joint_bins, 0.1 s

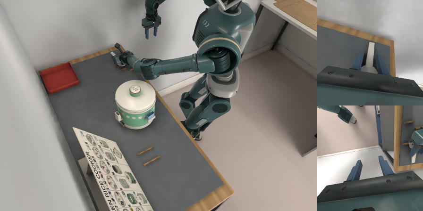R joints 86 51 -93 112 85 -85 107, 420 -201 152, 0 0 -100, 71 70 0, 49. L joints 68 4 -109 56 11 -12 -103, 626 -95 29, 62 -58 -53, -69 -73 -1, 36. Torso joints 449. Base. Camera 190 1013 1046, 7 -60 -79, -98 -18 5

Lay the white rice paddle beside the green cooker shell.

128 128 128 128 128 128 128 114 128 128 128 128 128 128 128 83 128 128 128 128
